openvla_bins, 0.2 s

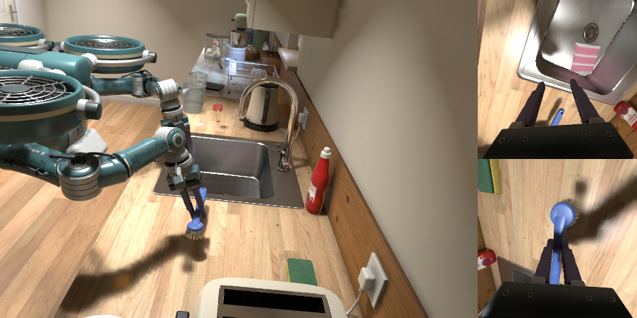R -109 149 983, 25 86 44, -97 24 9, 16. L -185 -7 1201, 13 87 47, 86 -34 39, 52. Camera 1576, 11 -89 -45

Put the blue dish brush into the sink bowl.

119 111 154 128 129 127 0 139 137 113 126 162 137 165
